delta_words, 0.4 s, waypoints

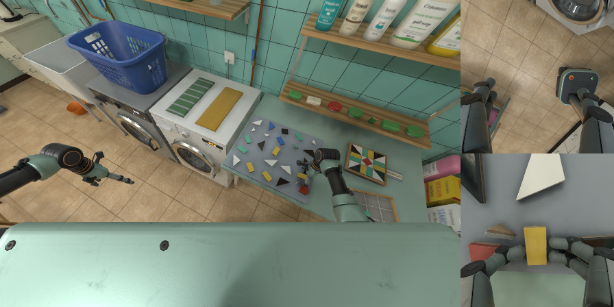R 402 793 308, 0 100 0, 36 0 93, 32, tips 0 -25 130, 12 24 131, -12 24 131. L -510 644 227, 0 100 0, 100 0 0, 126, tips 0 75 145, 12 -74 147, -12 -74 147. Base. Camera 801, 0 87 50, 100 0 0

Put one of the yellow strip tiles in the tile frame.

R down 1 close 10t500505498i500494498m500493498 L right 0 B500500500
